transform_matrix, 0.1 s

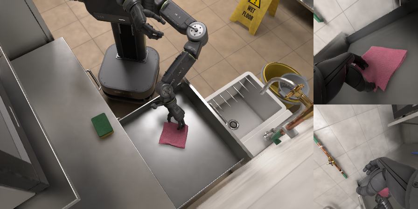R 450 321 499, 0 91 -42, 100 0 0, 44, tips 12 11 105, 20 68 106, 5 67 106, -8 34 56, -18 33 50. L 602 423 15, 23 -3 -97, -46 -88 -8, 46, tips 13 -10 105, 20 -68 105, 5 -69 105, -8 -34 56, -18 -33 50. Camera 1042 416 1141, -42 -8 -90, -18 98 0
right matrix: -0.001 1.000 0.005 0.450 0.417 -0.004 0.909 0.321 0.909 0.002 -0.417 0.499; gripper: 0.044; thumb: 0.012 0.011 0.105; index: 0.020 0.068 0.106; middle: 0.005 0.067 0.106; ring: -0.008 0.034 0.056; little: -0.018 0.033 0.050
left matrix: 0.858 -0.460 0.228 0.602 -0.466 -0.884 -0.033 0.423 0.217 -0.078 -0.973 0.015; gripper: 0.046; thumb: 0.013 -0.010 0.105; index: 0.020 -0.068 0.105; middle: 0.005 -0.069 0.105; ring: -0.008 -0.034 0.056; little: -0.018 -0.033 0.050

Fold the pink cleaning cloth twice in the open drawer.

right matrix: 0.000 1.000 0.005 0.450 0.417 -0.004 0.909 0.321 0.909 0.002 -0.417 0.499
left matrix: 0.859 -0.460 0.224 0.603 -0.463 -0.885 -0.043 0.425 0.218 -0.066 -0.974 0.013; gripper: 0.053; thumb: 0.012 -0.005 0.105; index: 0.020 -0.071 0.105; middle: 0.005 -0.073 0.105; little: -0.017 -0.033 0.049
